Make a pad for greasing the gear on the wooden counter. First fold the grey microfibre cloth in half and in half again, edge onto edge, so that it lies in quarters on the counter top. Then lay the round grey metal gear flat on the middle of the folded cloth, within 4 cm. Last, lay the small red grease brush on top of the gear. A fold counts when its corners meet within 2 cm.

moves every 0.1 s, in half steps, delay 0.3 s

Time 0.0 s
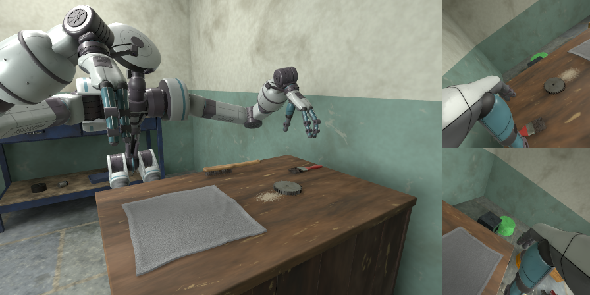C515 R442524383500600500550500413119t521486652i530630654m506630655e329528401 L582548502500600499449501586119t521513652i530370654m506370654e548550621

hold
R500502500 L500502500
Re498496501 Le498500501
Re495492505 Le496496501
R500500500e492488506 L500500500e493494502
Re490486508 Le491494502
Re488482507 Le491492504
Re487480509 Le489490503
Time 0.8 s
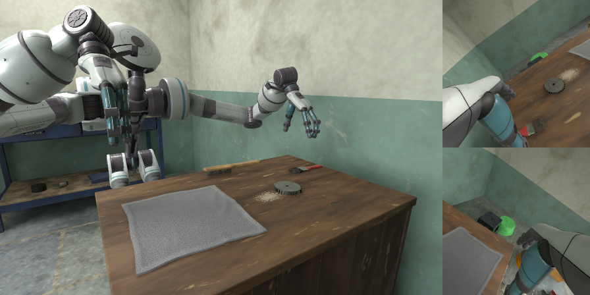C515 R442524383500600500550500413119t521486652i530630654m506630655e328527401 L582548502500600499449501586119t521513652i530370654m506370654e547550621

Re487478509 Le487490503
Re485476511 Le487488503
Re485478509 Le489488503
Re487480509 Le489488503
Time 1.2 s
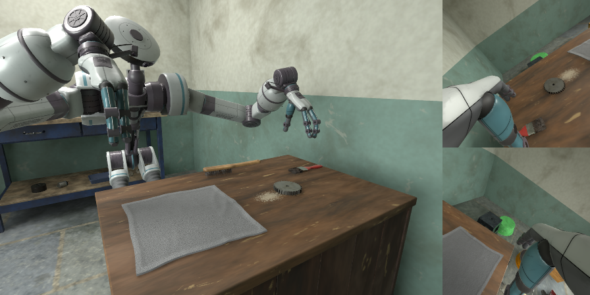C515 R442525383500600500550500414119t521486652i530630654m506630655e326524403 L582548502500600499449501586119t521513652i530370654m506370654e546548622

R500500500e490480508 L500500500e489488503
Re490482506 L500498500e491488502
R500500502e493486504 L500498500e493492502
R500498502e495490503 Le496494501
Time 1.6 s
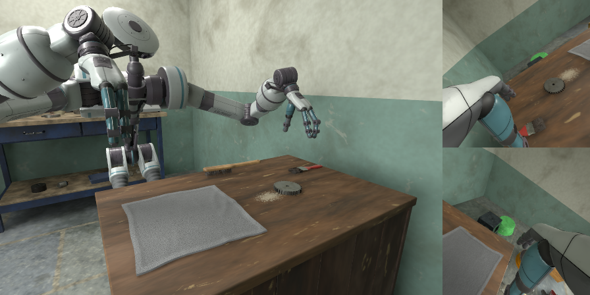C515 R442525383500600500550500413119t521486652i530630654m506630655e323519404 L582548502500600500449500586119t521513652i530370654m506370654e543546623

hold
hold
hold
hold
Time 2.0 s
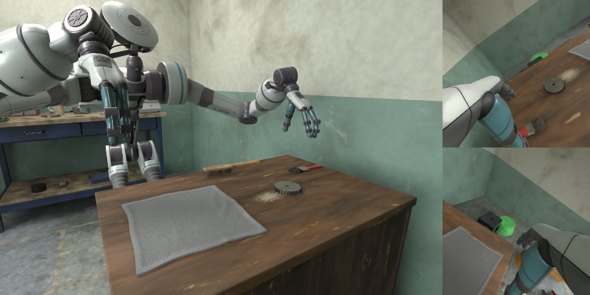C515 R442524383500600500550500413119t521486652i530630654m506630655e322516406 L582548502500600499449501586119t521513652i530370654m506370654e542544623

R498510508t500502501i500498501m500498500 L477504486t500498501i500502501m500502500
R496524517t500505501i500494501m500494500 L451512471t500495501i500506501m500506500
R491538527498502500500t500509501i500491501m500491500 L428520457498502500500t500491501i500509501m500509500
R488544530t500510501i500490500m500489500 L417522451t500490501i500510500m500511500
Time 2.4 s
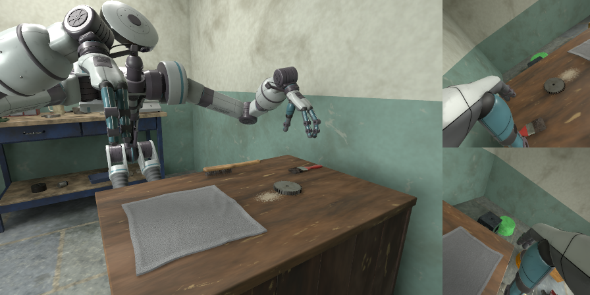C515 R442524383500600500550500413119t521486652i530630654m506630655e322516406 L582548502500600500449500586119t521513652i530370654m506370654e542544623

R489548534t500511500i500490500m500489500 L410524447498504500500t500489500i500510500m500511500
R489550536500502498500t500511500i500490500m500489500 L408524446t500489500i500510500m500511500
R488552538t500511500i500490500m500489500 L408524446498502500500t500489500i500510500m500511500e506524458
R489552536498502500500t500511500i500489500m500489500 L408524446498502500500t500489500i500511500m500511500e503538445
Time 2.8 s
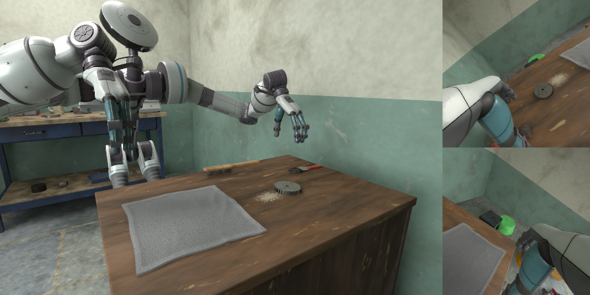C515 R440532389500600499549499413102t522497653i530618655m506620654e319519407 L567552493501600499450501586102t522503653i530382655m506380654e542545621

R489552536t500511500i500489500m500489500 L411526445t500489500i500511500m500511500
R489552536t500510500i500489500m500489500 L411526445498502500500t500490500i500511500m500511500
R489552536500502498500t500510500i500489500m500488500 L411524445t500490500i500511500m500512500
R488552538499502498500t500509500i500489500m500488500 L408524446498504500500t500491500i500511500m500512500
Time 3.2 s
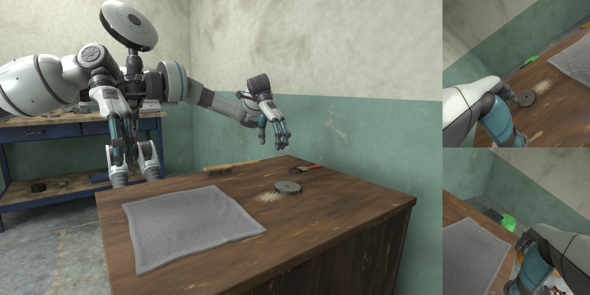C515 R438543396501600498548498412075t522510653i530605655m506606654e315524409 L548557482502600498451502587075t522490653i530395655m506394654e544548612

R488552538t500509500i500495500m500495500 L410524447t500491500i500505500m500505500
R489550536498502500500t500502500i500496500m500496500 L410524447498502500500t500498500i500504500m500504500
R489550536t500503500 L411524445498502500500t500497500
R489552534t500500499i500498500m500499500 L409526444t500500499i500502500m500501500
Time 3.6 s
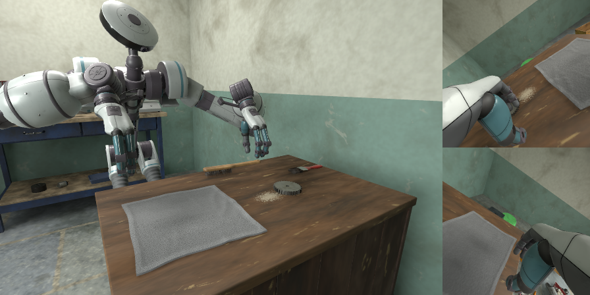C515 R436554404502600497547496412050t522522653i530592655m506592655e312529411 L530563471502600498453503588050t522478653i530408655m506408655e543558597

R492546533500502498500t500507499i500494499m500497499 L411524445498502500500t500493499i500506499m500503499
R493540529t500502500i500499500m500499500 L412524447498504500500t500498500i500501500m500501500
R494534525t500503500i500498500m500499500 L421522453t500497500i500502500m500501500
R493530521t500499500i500503500m500501500 L432518460498502500500t500501500i500497500m500499500
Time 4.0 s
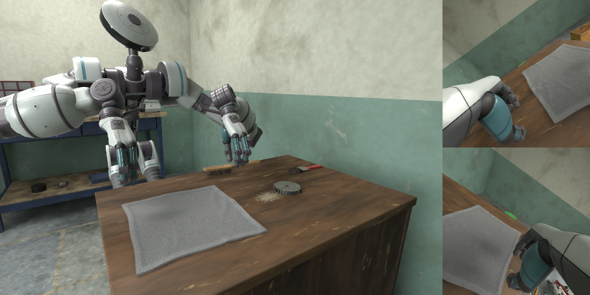C515 R434564411502600496546495411044t522525653i530589655m506590654e309534413 L511568460502600497453504588044t522475653i530411655m506410654e539569579

R493524519498500500500t500499500 L448514469t500501500m500499500
R496518516 L462510478
R498510508 L480504489
R500504502
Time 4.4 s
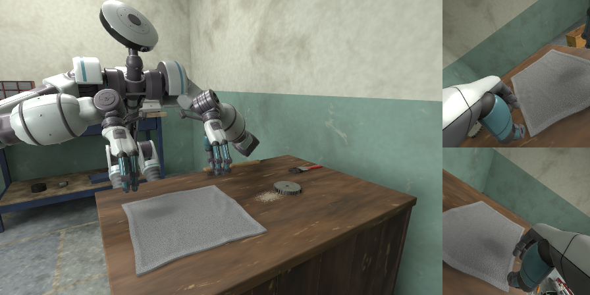C515 R433571416503600496545495411040t522528653i530588654m506589654e308538415 L495572450503600496455505589040t522472653i530412654m506411654e532577564

R500500500
hold
R500502500 L500504500
R500520498 L500522500
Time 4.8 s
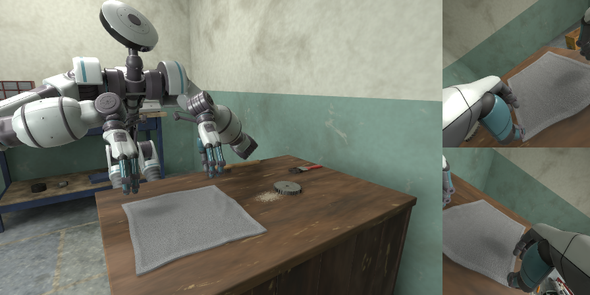C515 R432573417503600495545494411042t522527653i530589654m506589654e307539416 L492573448503600496455505589042t522473653i530411654m506411654e530579559

R500540498 L500542502
R500550500 L498550501
R500546500 L498544501
R500534500 L498534501
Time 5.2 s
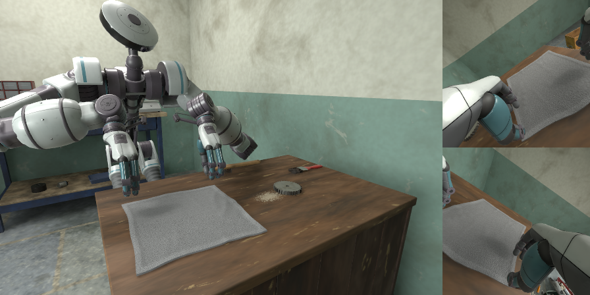C515 R432576417503600495545494411042t522527653i530589654m506589654e307540416 L492576448503600496455505589042t522473653i530411654m506411654e529580560

R500524500 L500526502
R500522500 L500522500e502500517
R500520500 L500518500e502500515
R500512500 L500512500
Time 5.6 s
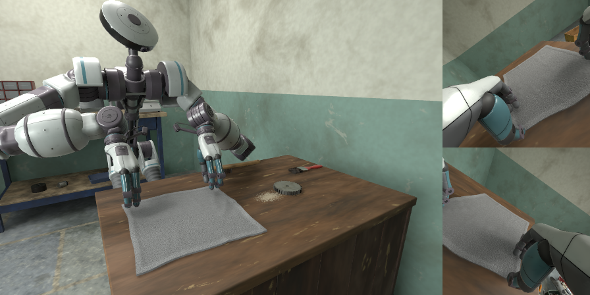C515 R432584417503600495545494411042t522527653i530589654m506589654e306543418 L491584449503600496455505589042t522473653i530411654m506411654e527583565

hold
hold
hold
L502504500
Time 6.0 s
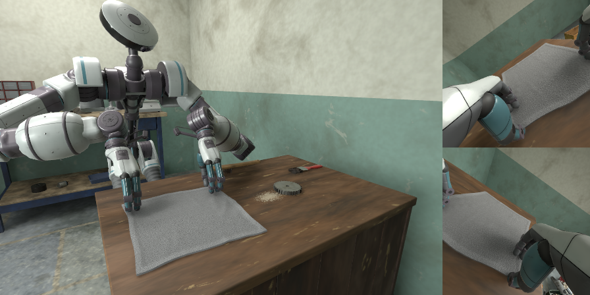C515 R432587417503600495545494411041t521527653i530589654m506589654e305545419 L491587449503600495455505589042t522473653i530411654m506411654e527583567

Rt500499501 L500506500
L500506500
Lt499501501
hold
Rt500498500
Rt500501500i500499500m500499500 Lt500499500i500501500m500501500
Rt500505500i500496500m500496500 Lt500496500i500504500m500504500
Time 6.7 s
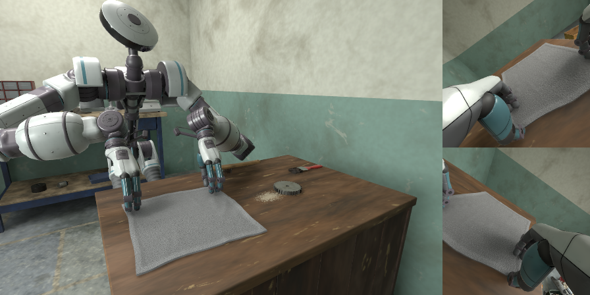C515 R432587417503600495545494411041t521528653i530589654m506589654e305545419 L491587449503600496455505589042t521472653i530411654m506411654e527583567

Lt500495500
Rt500505500i500496500m500496500 Li500504500m500505500
Rt500505499i500496500m500496500 L502508499t500494500i500504500m500505500
Ri500496500m500496500 L502508499498500500500i500504500
Rt500504500i500496500m500496500 Lt500494499i500504500m500505500
Ri500496500m500496500 Lt500493499i500504500m500505500
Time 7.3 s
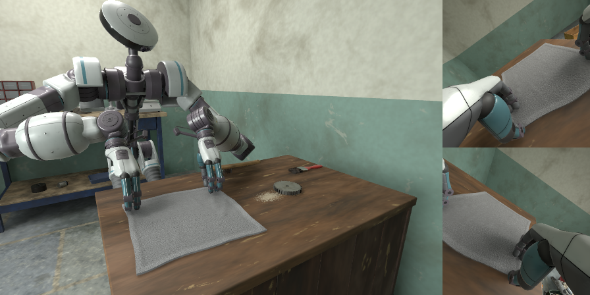C515 R432587417503600495545494411034t521531653i530586654m506586654e305545419 L491587449503600496455505589036t521471654i530414654m506414654e527583567

Rt500502500i500496500m500496500 Li500504500m500505500
Rt500504500i500496500m500496500 Li500504500m500505500
Rt500505500i500496500m500496500 Lt500495500i500505500m500505500
Ri500495500m500496500 Li500505500m500505500
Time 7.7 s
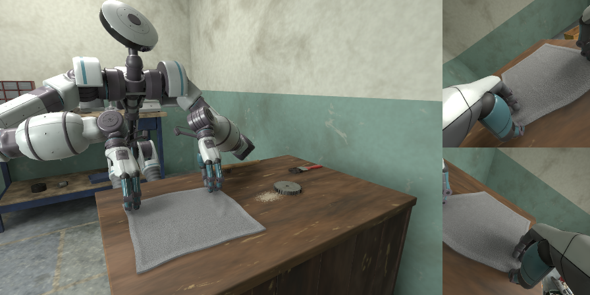C515 R432587417503600495545494411026t521535653i530581654m506581654e305545419 L491587449502600495455505589028t521467653i530419654m506420654e527583568

Rt500504500i500495500m500496500 Lt500495500i500505500m500505500
Rt500505500i500495500m500495500 Lt500494500i500505500m500505500
Ri500495500m500495500 Lt500493500i500505500m500505500
Rt499505500i500495500m500495500 Lt500493500i500505500m500505500
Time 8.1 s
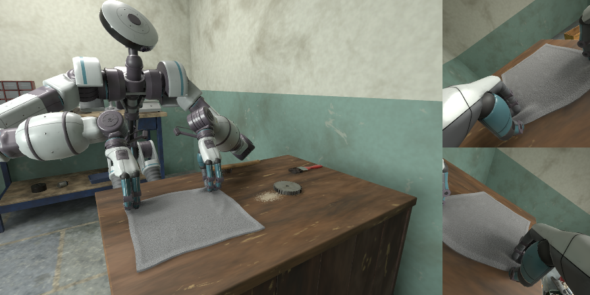C515 R432587417503600495545494411017t522539653i530576655m506577654e305545419 L491587449502600495455505589019t521464654i530424655m506426655e527583568

Rt499505500i500495500m500495500 Lt500492499i500505500m500505500
Rt499505500i500494500m500495500 Lt500492499i500506500m500506500
Rt500506500i500494500m500495500 Lt500492499i500506500m500506500
Rt500507499i500493499m500495500 Li500507499m500506499
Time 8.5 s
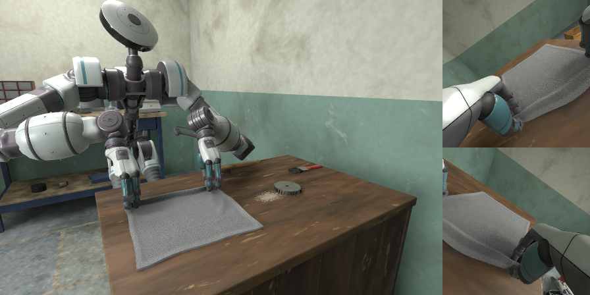C515 R432587417503600495545494411007t522543653i530571655m506571654e305545419 L491587449502600495455505589009t521460654i530430655m506431655e527583568

Rt500503499i500493499m500494500 Lt500491498i500506498m500503499
Ri500497499m500494500 Lt502478492i500514494m500507496
Rt500512497i500492497m500497498 Lt503467487i499521491m501511494
Rt501525492i499485494m500495496 Lt504464485i499523490m501512494
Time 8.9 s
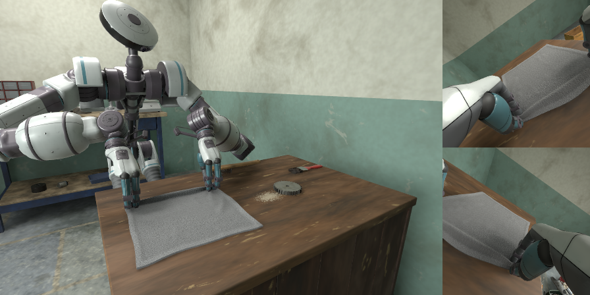C515 R432587417503600495545494411002t522545655i530567656m506567655e305545419 L491587449503600495455506589002t522457655i530434656m506436655e527583568

Rt503536486i499478490m501491494 Li498523490
Rt503537484i498476489m501490494
Lt504464485
hold
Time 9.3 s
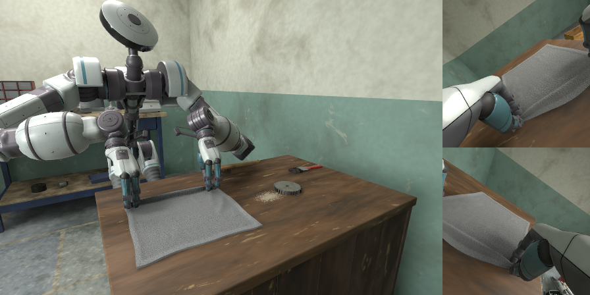C515 R432587417503600495545494411000t522545655i530566656m506565655e305545419 L491587449503600495455506589000t522456654i530435655m506438654e527583568

hold
hold
R504478491502500500500 L504480493502500500500
R511450482503500503500 L508452484504500501500
